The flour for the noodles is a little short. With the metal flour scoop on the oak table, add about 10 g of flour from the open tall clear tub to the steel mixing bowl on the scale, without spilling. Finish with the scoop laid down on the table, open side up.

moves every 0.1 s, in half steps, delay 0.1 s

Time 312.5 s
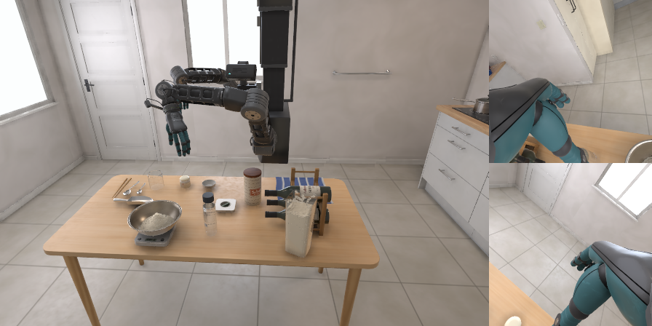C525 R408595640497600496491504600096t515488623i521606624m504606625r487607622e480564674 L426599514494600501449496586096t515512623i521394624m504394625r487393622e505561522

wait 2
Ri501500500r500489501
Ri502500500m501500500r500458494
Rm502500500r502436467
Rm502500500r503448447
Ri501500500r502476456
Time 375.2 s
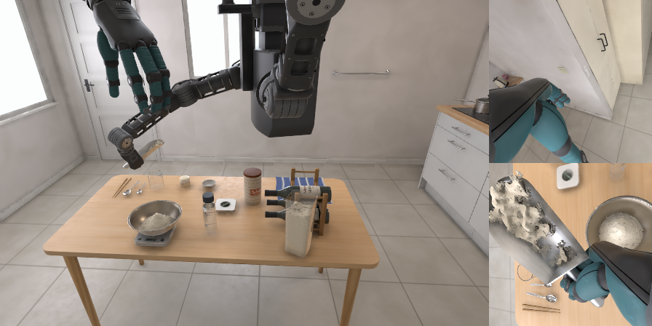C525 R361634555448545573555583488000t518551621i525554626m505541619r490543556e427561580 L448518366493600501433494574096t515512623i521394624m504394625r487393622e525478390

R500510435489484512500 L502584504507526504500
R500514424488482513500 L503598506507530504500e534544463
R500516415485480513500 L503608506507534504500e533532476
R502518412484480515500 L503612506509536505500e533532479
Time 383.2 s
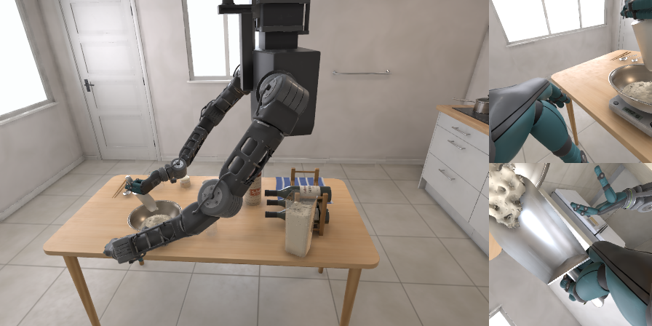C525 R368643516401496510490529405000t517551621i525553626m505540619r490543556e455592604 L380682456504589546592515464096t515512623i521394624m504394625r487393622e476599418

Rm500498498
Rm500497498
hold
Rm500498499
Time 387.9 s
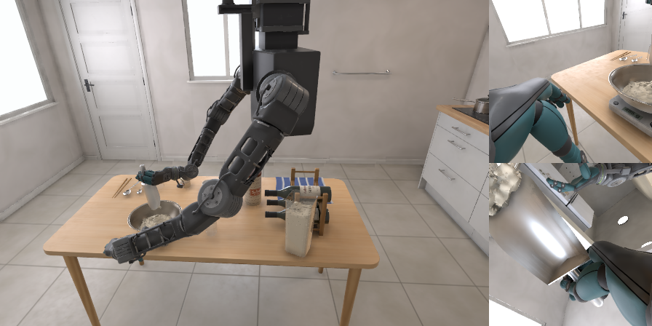C525 R376640531403482514487491401000t517552621i525553626m505540619r490543556e463593611 L380682456504589546592515464096t515512623i521394624m504394625r487393622e476599418

hold
hold
hold
R499498499
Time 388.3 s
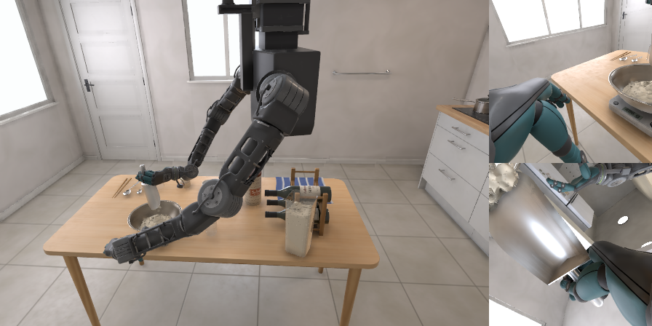C525 R376640531403482514487491401000t517552621i525553626m505540619r490543556e463593611 L380682456504589546592515464096t515512623i521394624m504394625r487393622e476599418

hold
hold
hold
hold
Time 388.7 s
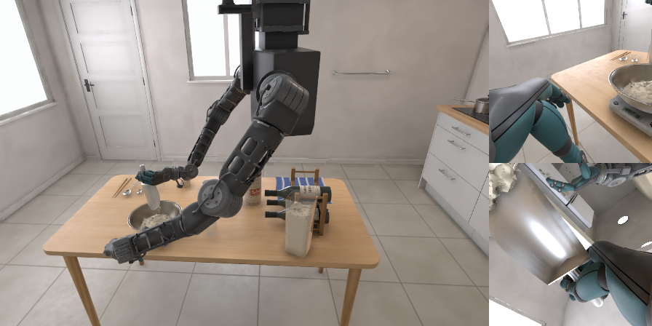C525 R375639531403482514487491401000t517552621i525553626m505540619r490543556e463593611 L380682456504589546592515464096t515512623i521394624m504394625r487393622e476599418

hold
hold
hold
hold
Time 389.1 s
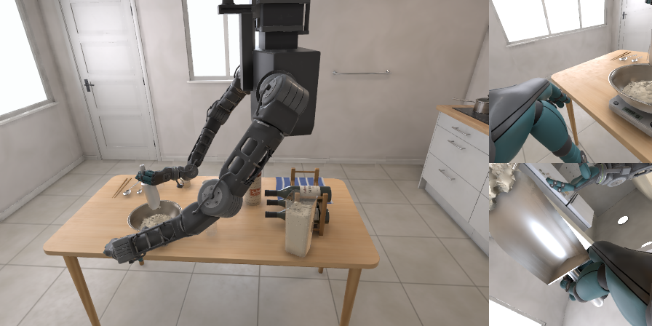C525 R375639531403482514487491401000t517552621i525553626m505540619r490543556e463593611 L380682456504589546592515464096t515512623i521394624m504394625r487393622e476599418

hold
hold
hold
hold
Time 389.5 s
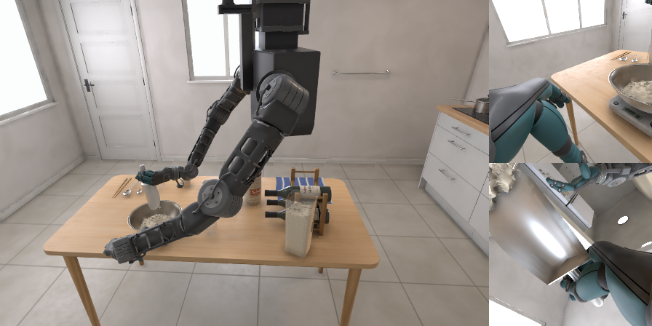C525 R375640531403482514487491401000t517552621i525553626m505540619r490543556e463593611 L380682456504589546592515464096t515512623i521394624m504394625r487393622e476599418

R500500500
hold
R499500499 L499498499
R497500494504500498500 L499490499
R494500486508498497500 L496478496
R488500478514498494500 L494466495
R485502469518498492500 L490452493
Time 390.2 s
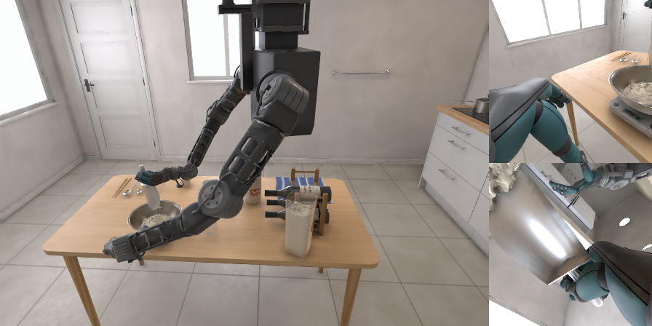C525 R375640529402483513488496401000t517552621i525553626m505540619r490543556e462593610 L380679456504589546592515464096t515512623i521394624m504394625r487393622e477598415

R480504463524498489500 L487440491e505474456
R479506458528496488500 L485426486
R476506453532496486500 L484416485
R478510453533496485500 L484410485
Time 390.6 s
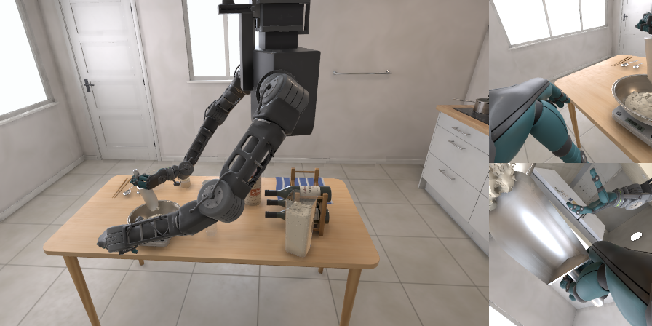C525 R371641521401488508490514401000t517552621i525553626m505540619r490543556e459593607 L377666453504589546592515464096t515512623i521394624m504394625r487393622e478592405

R481514453536496484500 L485408486500500500500
R481516455536496484500 L482406487
R483518457536498484500 L482408487
R484520458536498484500e453476462 L482412487e493460469
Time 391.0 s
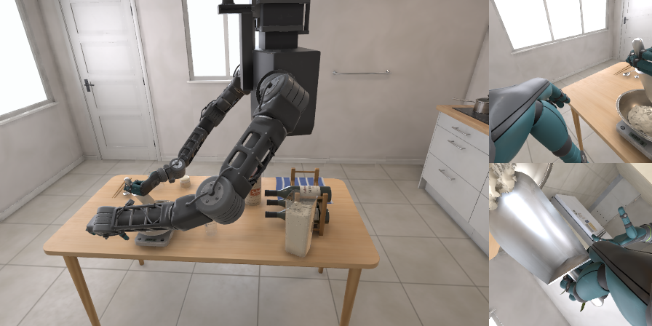C525 R366645510400498503496541409000t517552621i525553626m505540619r490543556e453592601 L374645451504589546592515464096t515512623i521394624m504394625r487393622e478585397

R486522460536496484500e447468457 L485418486
R484522461535496483500e446466453 L485428489
R487522461536498482500 L490442493
R487518464538498483500 L493456493
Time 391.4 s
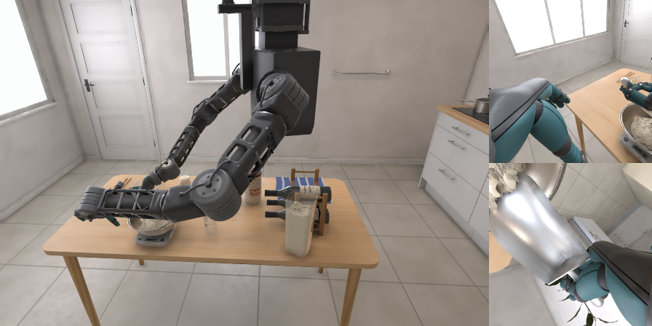C525 R364649502400507501503560420000t517552621i525553626m505540619r490543556e443586591 L371631449504589546592515464096t515512623i521394624m504394625r487393622e476579393

R489512474536496484500 L494468495
R490502490536496484500 L497482497
R496490510536494484500
R498476528536492484500 L500498500
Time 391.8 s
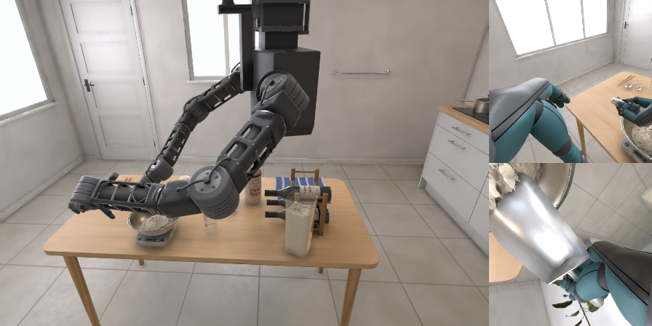C525 R362651498401516501512578438000t517552621i525553626m505540619r490543556e435577583 L371625448504589546592515464096t515512623i521394624m504394625r487393622e476577392

R502464548533492485500
R505452568533490485500
R509442582535490486500e484414556
R512436590535488486500e490410558
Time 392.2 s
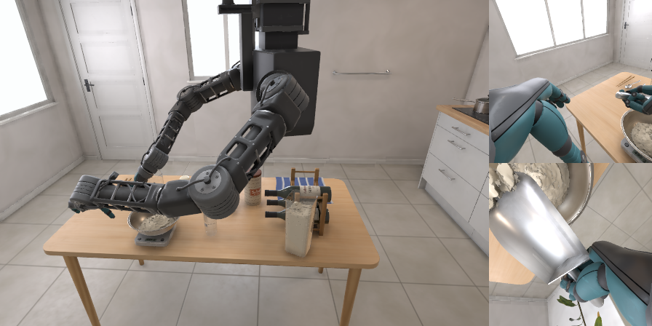C525 R363643508403525499523588459000t517552621i525553626m505540619r490543556e430562591 L371625448504589546592515464096t515512623i521394624m504394625r487393622e476577392

R511432592535488486500
R512432593535488486500
R512432593533488487500
R510436589533488487500
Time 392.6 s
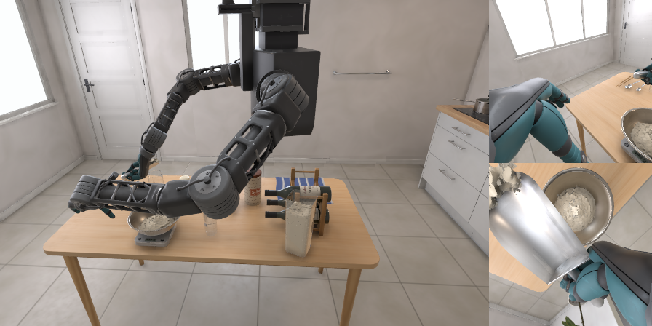C525 R365630527406534497534593484000t517552621i525553626m505540619r490543556e431546603 L371625448504589546592515464096t515512623i521394624m504394625r487393622e476577392

R509440582531490487500
R508448570526492489500
R508458559521494492500
R506468544517494494500
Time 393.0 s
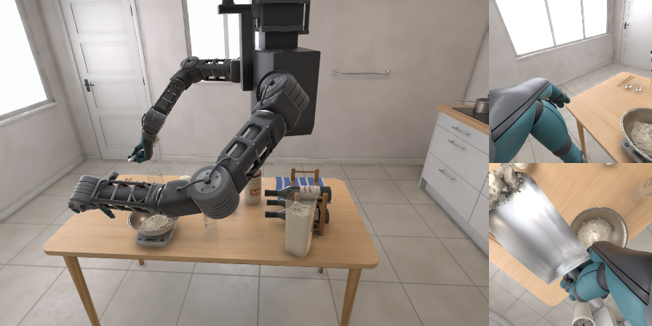C525 R367619543409542498541591506000t517552621i525553626m505540619r490543556e436536612 L371625448504589546592515464096t515512623i521394624m504394625r487393622e476577392

R503476530513496495500
R501484517508498497500
R500494508
hold
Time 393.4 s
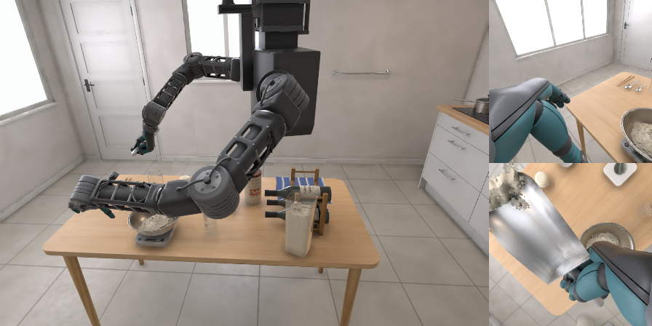C525 R368614548410544498544589513000t517552621i525553626m505540619r490543556e437534614 L371625448504589546592515464096t515512623i521394624m504394625r487393622e476577392

R500500500
hold
hold
hold
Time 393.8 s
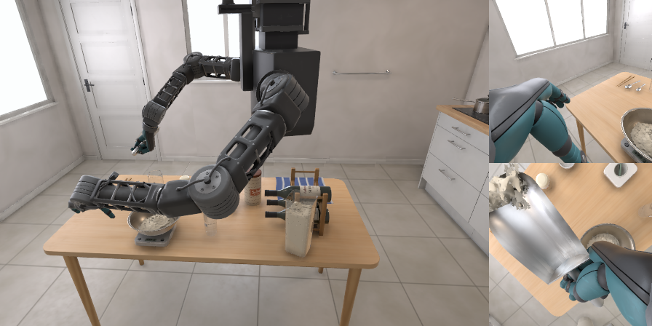C525 R368614549410544499544589513000t517552621i525553626m505540619r490543556e437534614 L371625448504589546592515464096t515512623i521394624m504394625r487393622e476577392

hold
hold
B499500501
B499499504
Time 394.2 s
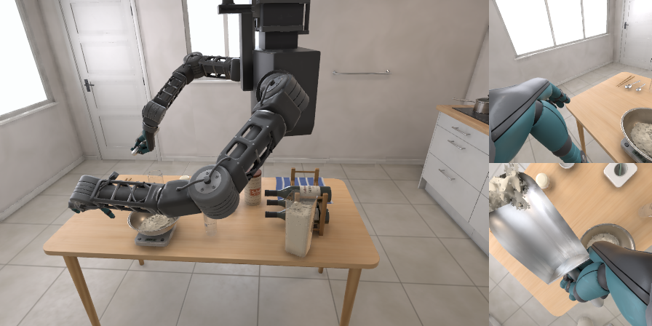C525 R368614548410544499543589513000t517552621i525553626m505540619r490543556e437534614 L371625448504589546592515464096t515512623i521394624m504394625r487393622e476577392

B500497510
B500496516
B498495522
B498493527
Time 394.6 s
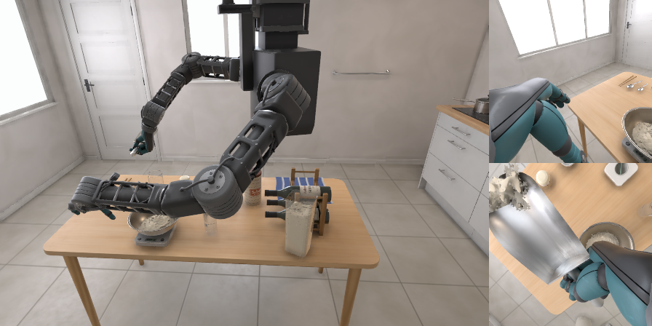C525 R367614543410544495543589515000t517552621i525553626m505540619r490543556e433534612 L374625443502589546593515467096t515512623i521394624m504394625r487393622e481577391

L500500500 B498491532
B497489538
B495488543
B495486548
